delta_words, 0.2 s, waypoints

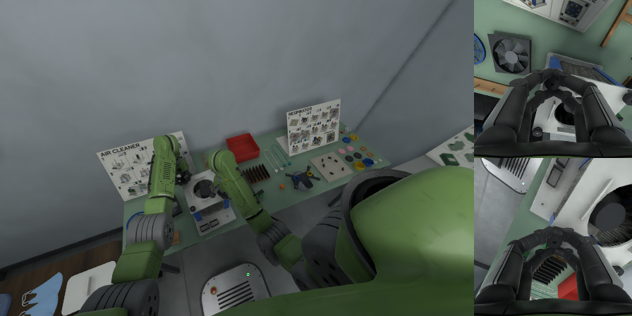R -51 710 346, 0 100 0, -85 0 53, 0, tips 19 -5 145, 18 4 145, -18 6 145, -18 -3 144. L -267 710 421, 0 100 0, 78 0 63, 0, tips 19 3 146, 18 -5 147, -18 -3 145, -18 6 146. Base. Head -21 52. Camera 885, 0 79 62, 100 0 0

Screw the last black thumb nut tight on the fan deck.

R away 1 cw 27t500524485i500468477m500467477r500532477 L right 0 cw 27t500476485i500538473m500533476r500464475 B500500500 E500500
